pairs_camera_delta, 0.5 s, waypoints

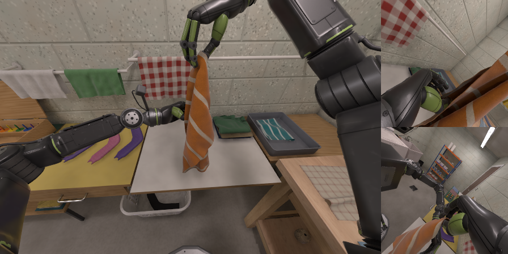R 18 -156 309, -23 79 57, -92 2 -39, 0, tips 14 45 121, 22 55 125, 4 56 124, -12 52 122, -27 54 109. L 31 -38 458, 94 33 -11, -30 62 -73, 19, tips 15 -30 124, 21 -64 125, 4 -65 125, -13 -63 122, -27 -65 109. Base. Head 0 40. Camera 599, 0 -76 -65

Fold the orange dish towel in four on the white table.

R: position x=+0 y=+0 z=+0 thumb thumb_x=+3 thumb_y=+10 thumb_z=-4 index index_x=-1 index_y=-9 index_z=-4 middle middle_x=+0 middle_y=-2 middle_z=-1 ring ring_x=+0 ring_y=+1 ring_z=+0 little little_x=+0 little_y=+0 little_z=+0 | L: position x=-2 y=+2 z=-3 grip=-14 thumb thumb_x=+0 thumb_y=-6 thumb_z=+0 index index_x=+0 index_y=+7 index_z=+0 middle middle_x=+0 middle_y=+10 middle_z=+0 ring ring_x=+0 ring_y=+9 ring_z=+0 little little_x=+0 little_y=+11 little_z=+0 | base forward=+0 left=+0 turn_left=+0.0
